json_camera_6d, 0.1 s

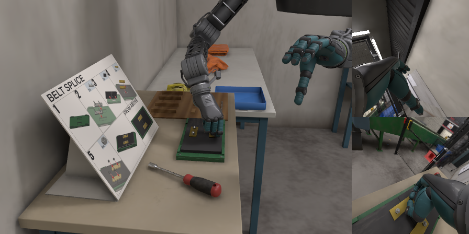R 118 59 1017, 4 88 48, 35 43 -83, 0, tips 18 35 106, 19 55 108, 7 44 64, -10 42 57. L 228 -71 609, -53 78 -33, 40 58 71, 96, tips 15 12 123, 21 -106 124, 4 -106 125, -13 -107 122. Base. Camera 479, -2 -92 -39
{"right": {"position": [0.118, 0.059, 1.017], "rotation": [0.934, -0.198, 0.296, 0.355, 0.434, -0.828], "gripper": 0.000, "thumb": [0.018, 0.035, 0.106], "index": [0.019, 0.055, 0.108], "middle": [0.007, 0.044, 0.064], "ring": [-0.010, 0.042, 0.057]}, "left": {"position": [0.228, -0.071, 0.609], "rotation": [-0.745, -0.243, 0.622, 0.403, 0.580, 0.709], "gripper": 0.096, "thumb": [0.015, 0.012, 0.123], "index": [0.021, -0.106, 0.124], "middle": [0.004, -0.106, 0.125], "ring": [-0.013, -0.107, 0.122]}, "base": [0.000, 0.000, 0.000]}

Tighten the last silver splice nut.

{"right": {"position": [0.117, 0.058, 1.018], "rotation": [0.994, 0.012, -0.108, -0.101, 0.470, -0.877], "gripper": 0.000, "thumb": [0.018, 0.042, 0.102], "index": [0.020, 0.048, 0.104], "middle": [0.007, 0.045, 0.063], "ring": [-0.010, 0.042, 0.056]}, "left": {"position": [0.228, -0.071, 0.609], "rotation": [-0.745, -0.242, 0.621, 0.402, 0.580, 0.708], "gripper": 0.096, "thumb": [0.015, 0.012, 0.123], "index": [0.021, -0.106, 0.124], "middle": [0.004, -0.106, 0.125], "ring": [-0.013, -0.107, 0.122]}, "base": [0.000, 0.000, 0.000]}
